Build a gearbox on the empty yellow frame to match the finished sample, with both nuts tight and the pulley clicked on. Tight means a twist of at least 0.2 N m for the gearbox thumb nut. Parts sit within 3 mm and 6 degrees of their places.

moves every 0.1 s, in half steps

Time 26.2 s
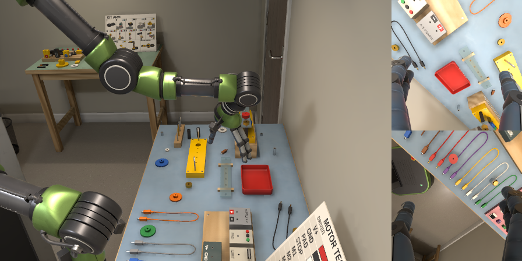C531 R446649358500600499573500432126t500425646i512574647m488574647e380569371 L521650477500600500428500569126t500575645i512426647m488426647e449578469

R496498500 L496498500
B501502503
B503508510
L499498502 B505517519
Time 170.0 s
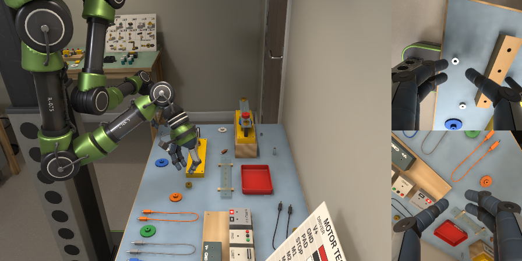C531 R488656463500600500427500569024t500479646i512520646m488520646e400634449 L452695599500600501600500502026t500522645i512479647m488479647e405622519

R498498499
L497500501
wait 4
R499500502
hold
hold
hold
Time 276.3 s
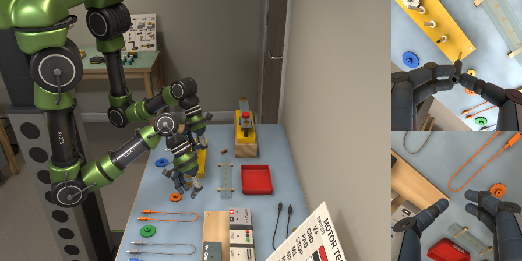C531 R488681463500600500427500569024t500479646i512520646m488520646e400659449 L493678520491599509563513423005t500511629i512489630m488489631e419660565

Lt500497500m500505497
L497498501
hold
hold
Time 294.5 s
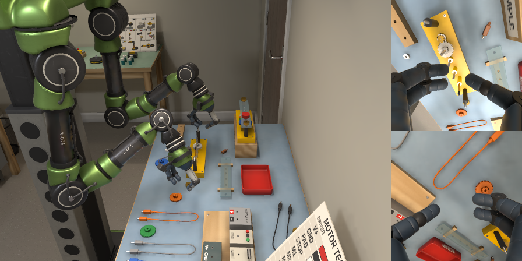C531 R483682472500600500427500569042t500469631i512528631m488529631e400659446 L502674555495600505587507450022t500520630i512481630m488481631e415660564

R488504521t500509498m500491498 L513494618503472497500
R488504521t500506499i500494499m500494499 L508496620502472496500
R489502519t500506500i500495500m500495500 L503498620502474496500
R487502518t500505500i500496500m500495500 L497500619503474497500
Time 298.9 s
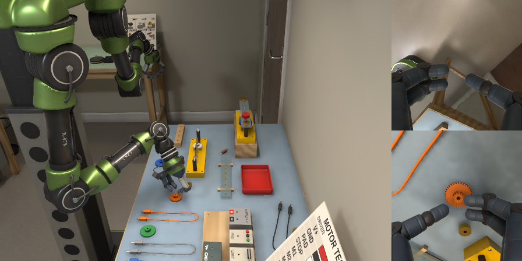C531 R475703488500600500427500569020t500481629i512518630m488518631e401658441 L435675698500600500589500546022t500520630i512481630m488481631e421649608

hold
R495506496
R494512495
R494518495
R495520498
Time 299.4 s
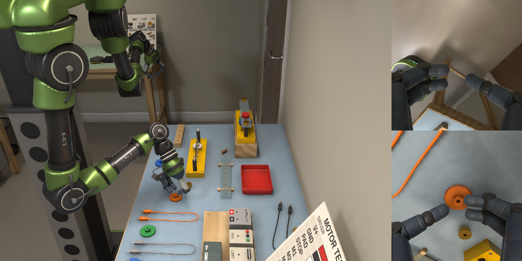C531 R475704487500600500427500569020t500481629i512518630m488518631e400658440 L435675698500600500589500546022t500520630i512481630m488481631e421649608

R496520498
R498518499
R499512497
R498508499
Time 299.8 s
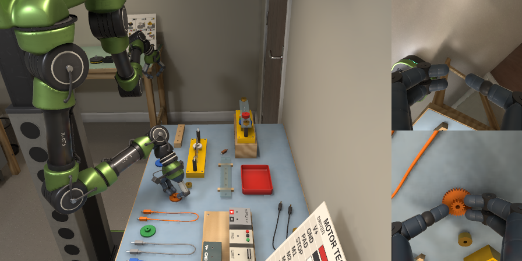C531 R474708488500600500427500569020t500481629i512518630m488518631e400658440 L435675698500600500589500546022t500520630i512481630m488481631e421649608

hold
hold
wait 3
R499502497
hold
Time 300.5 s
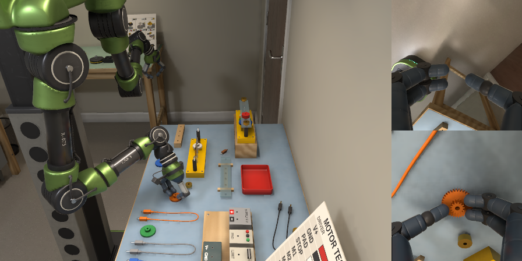C531 R474708488500600500427500569020t500481629i512518630m488518631e400658440 L435675698500600500589500546022t500520630i512481630m488481631e421649608

R499504497
hold
hold
R500502500
Rt500500501
hold
R499502497t500499501
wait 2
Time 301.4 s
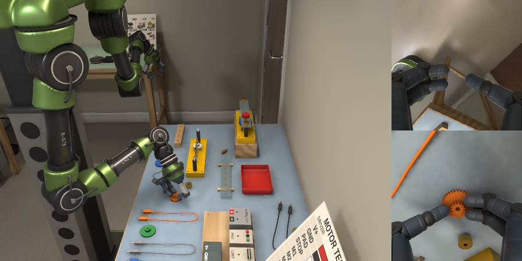C531 R474709488501600500427500569019t500482629i512518630m488518631e400658440 L435675698500600500589500546022t500520630i512481630m488481631e421649608

Rt500504501i500496501m500495500
hold
Rt500504500i500495500m500495499
R498502499t500505501i500495500m500495500
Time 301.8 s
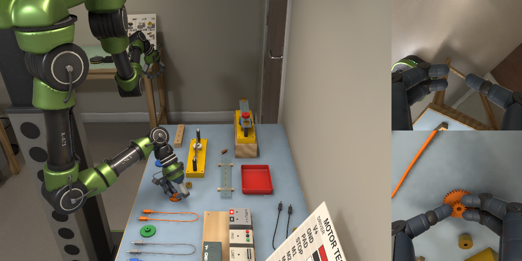C531 R474709487501600500427501569011t500486629i512514631m488514631e400658440 L435675698500600500589500546022t500520630i512481630m488481631e421649608

Ri500495500m500499500
Rt500504501i500495500
R498502499t500499500i500494499m500500499
Ri500494499
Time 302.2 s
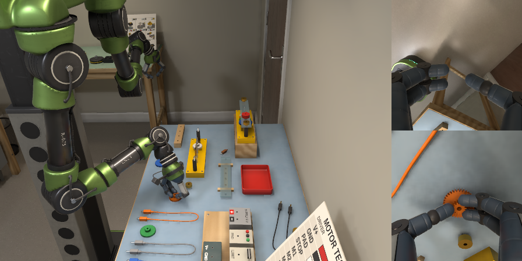C531 R474708488500600500427500569008t500487630i512510632m488514631e400658440 L435675698500600500589500546022t500520630i512481630m488481631e421649608

Ri500493499
Rt500504498i500499498m500498499
Rt500506497i500497497m500496498
hold
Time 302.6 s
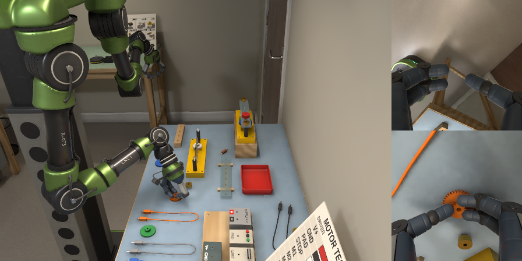C531 R474709488500600500427500569006t500488629i512509631m488514631e400658440 L435675698500600500589500546022t500520630i512481630m488481631e421649608

R499498497t500504498
R499496497t500503499i500498499m500497499
R501492498
R501486498
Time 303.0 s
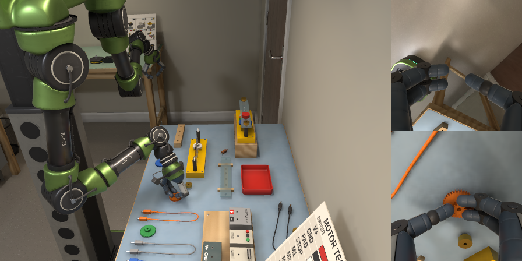C531 R474708487500600500427500569006t500488629i512509631m488514631e400658440 L435675698500600500589500546022t500520630i512481630m488481631e421649608

R499480497
R498478499
R498478499
R500478500
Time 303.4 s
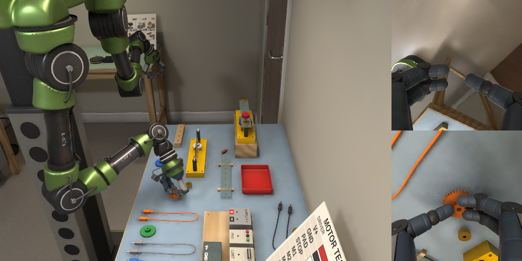C531 R474704487500600500427500569006t500488629i512509631m488514631e400658440 L435675698500600500589500546022t500520630i512481630m488481631e421649608

R499482497
R499488497
hold
hold
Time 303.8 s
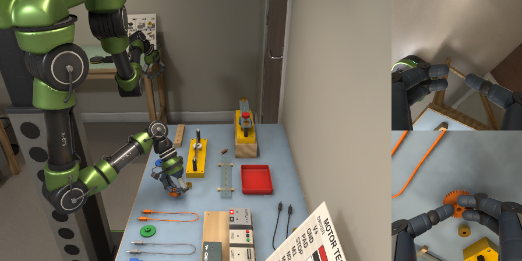C531 R474702487500600500427500569006t500488629i512509631m488514631e400658440 L435675698500600500589500546022t500520630i512481630m488481631e421649608

hold
R503482499
R506462501500498500500i500499499m500496498
R514438504500494500500
R518422513503490499500
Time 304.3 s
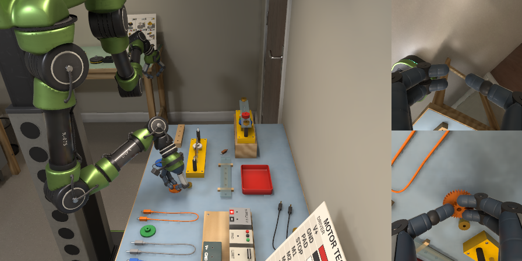C531 R475697488500600500426500568006t500488629i512509631m488514631e401658441 L435675698500600500589500546022t500520630i512481630m488481631e421649608

R526420529503484499500
R533426550500478500500
R537440569500474500500
R540452581500472500500
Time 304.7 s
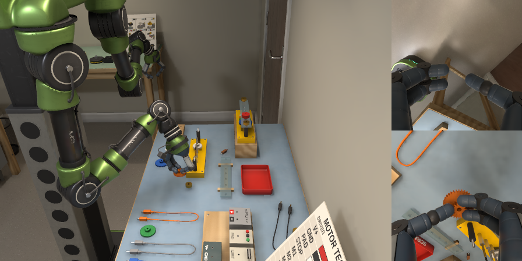C531 R481684495501600501419500559006t500488629i512509631m488514631e409660449 L435675698500600500589500546022t500520630i512481630m488481631e421649608

R540462588502470501500
R538468591502470501500
R534474592503468499500
R531482593503468499500
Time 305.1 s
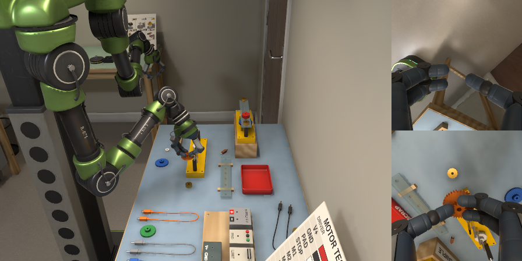C531 R488678511500600501410500543006t500488629i512509631m488514631e420660460 L435675698500600500589500546022t500520630i512481630m488481631e421649608

R526490595503466499500
R522496598503466499500
R517504600503464499500t500503499m500495497
R514508601503464499500t500504499
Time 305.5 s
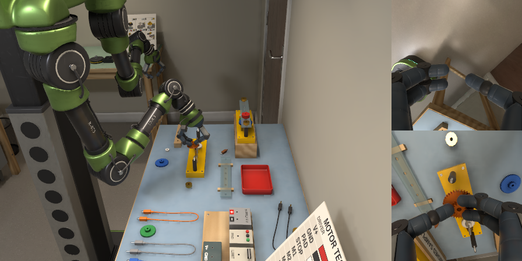C531 R492677529500600502403499523006t500488629i512509631m488514631e427658470 L435675698500600500589500546022t500520630i512481630m488481631e421649608

R510512601503464499500i500498499
R509514598503466499500t500504498
R508526580503472499500m500494496
R507536558502480501500
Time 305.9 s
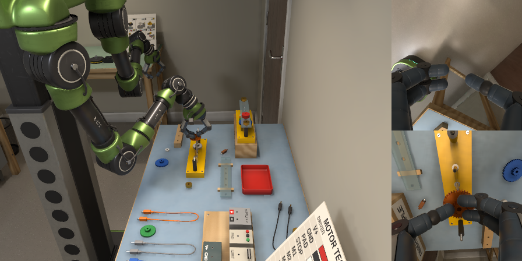C531 R494680546500600502400500503006t500489629i512509631m488514631e431655479 L435675698500600500589500546022t500520630i512481630m488481631e421649608

R503538532
R501532513
R499522502503498499500
Rt500502499m500495497
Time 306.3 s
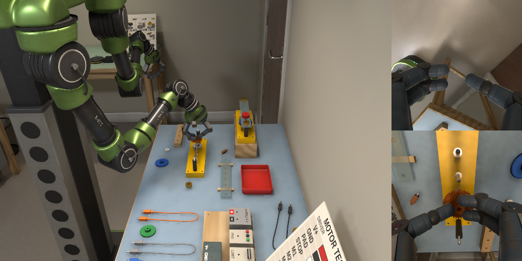C531 R495686550499600502400499498006t500489629i512509631m488514631e431655480 L435675698500600500589500546022t500520630i512481630m488481631e421649608

hold
hold
Rt500503499i500498500
hold
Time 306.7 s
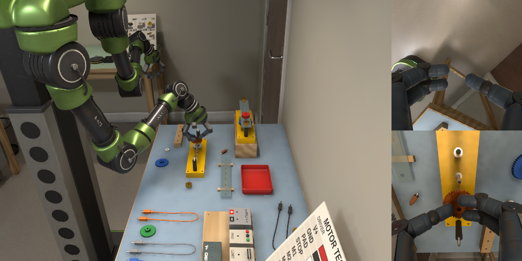C531 R495687550499600503400499498006t500488629i512509631m488514631e431655479 L435675698500600500589500546022t500520630i512481630m488481631e421649608

hold
R498500499
R498504499
R498506499
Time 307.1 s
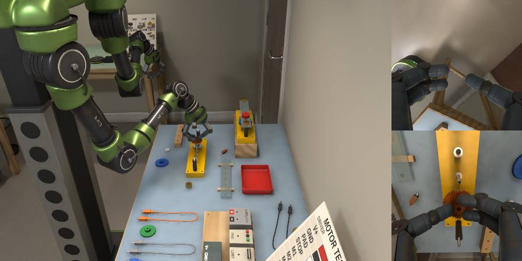C531 R495687550499600503400499498006t500488629i512509632m488514631e431655479 L435675698500600500589500546022t500520630i512481630m488481631e421649608

R499506497
R499506497
hold
R497502497
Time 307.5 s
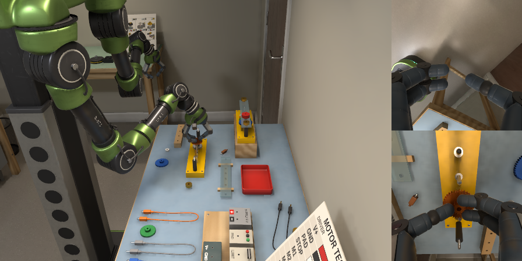C531 R495688550499600503400499498006t500488629i512509632m488514631e431655479 L435675698500600500589500546022t500520630i512481630m488481631e421649608

hold
hold
R498500499
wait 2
R498502499500496500500
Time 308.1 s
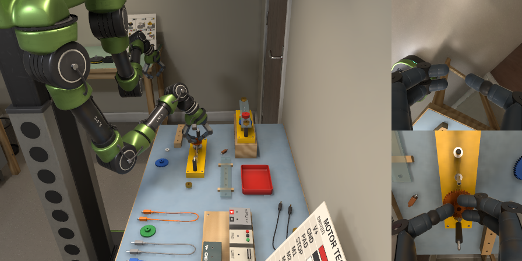C531 R495689550499600503400499498006t500488629i512509632m488514631e431655479 L435675698500600500589500546022t500520630i512481630m488481631e421649608

R497506501497492501500
R496510500497490501500
R497512501497490501500
R498512499
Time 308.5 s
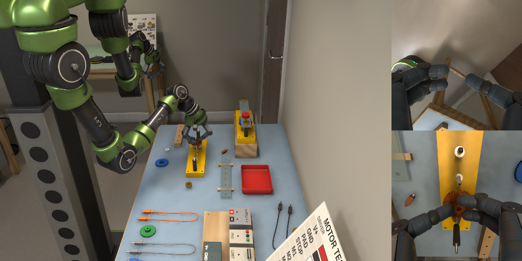C531 R495690550498600501400499493006t500488629i512509632m488514631e431655479 L435675698500600500589500546022t500520630i512481630m488481631e421649608

R498512499500496500500
R499512497
R499512497
R499512497
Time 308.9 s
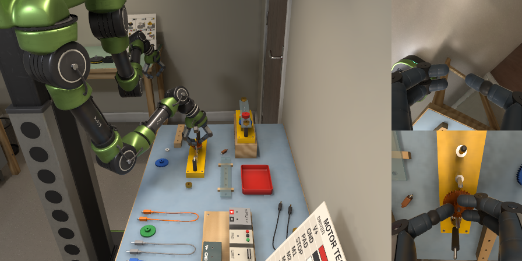C531 R495693550498600501400498491006t500488629i512509632m488514631e431655478 L435675698500600500589500546022t500520630i512481630m488481631e421649608

R496512498
R498510499
R498510499
hold
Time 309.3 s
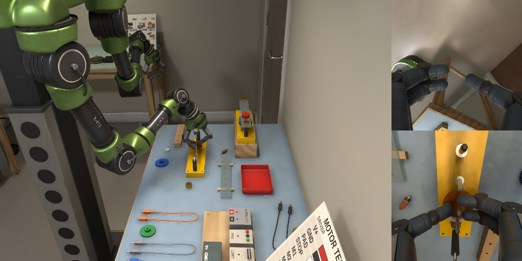C531 R495695550498600501400498491006t500488629i512509632m488514631e430655478 L435675698500600500589500546022t500520630i512481630m488481631e421649608

hold
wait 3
R498500499
R498502499
R501504498
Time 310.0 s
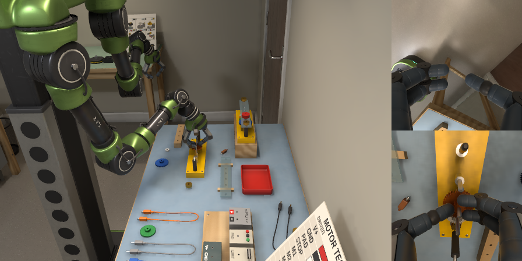C531 R495696550498600501400498491006t500488629i512509632m488514631e430655478 L435675698500600500589500546022t500520630i512481630m488481631e421649608

R501506498
R501506498
R499506497
R499506497
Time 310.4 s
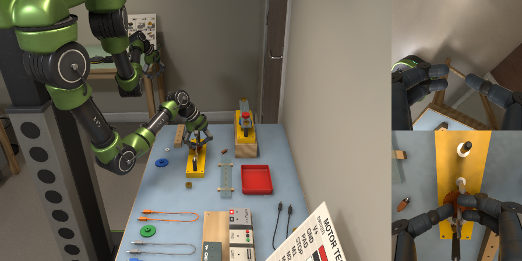C531 R495697550498600501400498491006t500488629i512509632m488514630e430655478 L435675698500600500589500546022t500520630i512481630m488481631e421649608

hold
R498502499
hold
hold
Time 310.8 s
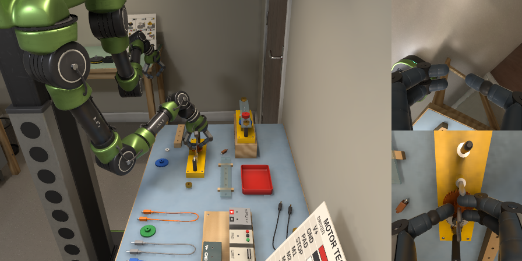C531 R495698550498600501400498491006t500488629i512509632m488514630e430655478 L435675698500600500589500546022t500520630i512481630m488481631e421649608

hold
Rt500502499i500499499m500498499
Rt500500501i500499500m500499500
Rt500498500i500502500m500502500
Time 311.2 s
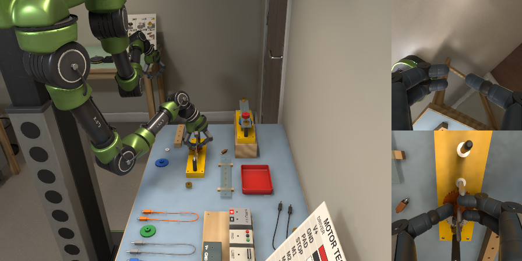C531 R495698550498600501400498491007t500488630i512509632m488514631e430655478 L435675698500600500589500546022t500520630i512481630m488481631e421649608

Rt500497500i500503500m500503500
Rt500496500i500505500m500504500
Rt500495500i500509500m500506500
Ri500507500m500502500
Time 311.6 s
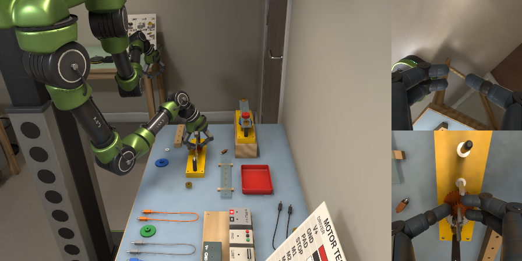C531 R495698550498600501400498491017t500483630i512516632m488519631e430655478 L435675698500600500589500546022t500520630i512481630m488481631e421649608

Ri500504499
hold
Rm500499500
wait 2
R497478497
R496454498
